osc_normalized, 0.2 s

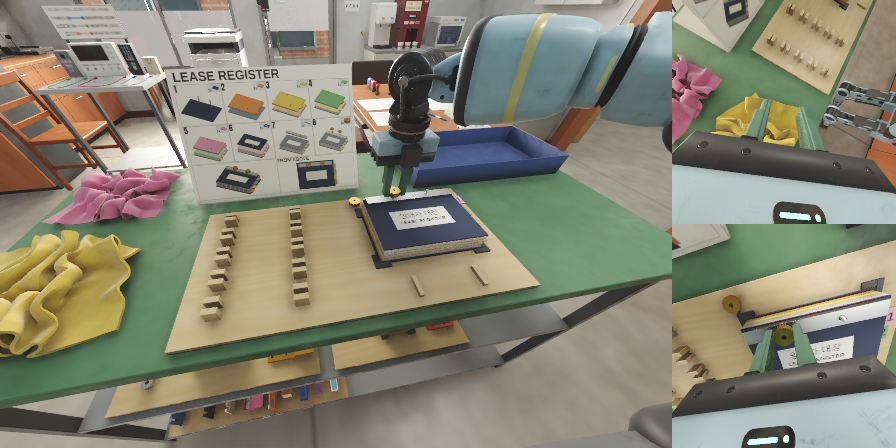R 618 -181 79, -1 0 -100, 5 -100 0, 25. L 477 397 222, 21 -57 -79, -93 -36 1, 36. Base. Head -7 44. Camera 233 -9 365, 71 -8 -70, -11 -99 0

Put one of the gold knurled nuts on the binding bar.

[0.002, 0.000, -0.010, 0.000, 0.000, 0.000, 1.00, 0.000, 0.000, 0.000, 0.000, 0.000, 0.000, 0.34, 0.000, 0.000, 0.000, 0.000, 0.000]
